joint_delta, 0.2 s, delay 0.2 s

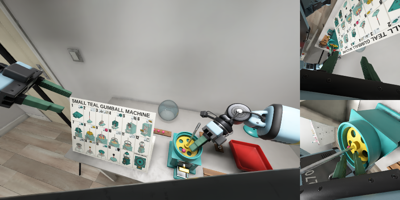R joints 81 76 -88 125 -48 60 7, 273 -196 159, -30 76 -57, 21 -53 -82, 20. L joints 126 76 -91 121 130 -71 -34, 359 238 372, 11 -66 -74, 99 17 0, 59. Torso joints 503. Base. Camera 116 -7 575, 74 -6 -67, -8 -100 0

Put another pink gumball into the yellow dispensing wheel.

R502501502501501501502500 B500500500
